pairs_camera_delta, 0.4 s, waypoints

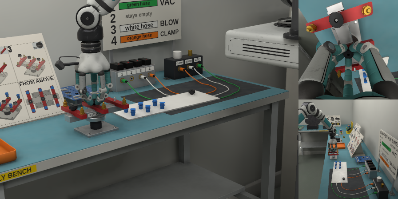R -169 0 1526, 3 96 28, 54 -25 80, 20, tips 0 -17 147, 16 -5 147, 11 15 147, -11 15 146, -17 -5 146. Camera 1399, -3 -96 -28

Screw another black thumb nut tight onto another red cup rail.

position x=+0 y=+1 z=+0 rotation rx=+1.0 ry=+38.5 rz=+11.4 grip=-15 thumb thumb_x=+0 thumb_y=+11 thumb_z=-5 index index_x=-14 index_y=+4 index_z=-8 middle middle_x=-11 middle_y=-12 middle_z=-8 ring ring_x=+10 ring_y=-11 ring_z=-8 little little_x=+14 little_y=+2 little_z=-7
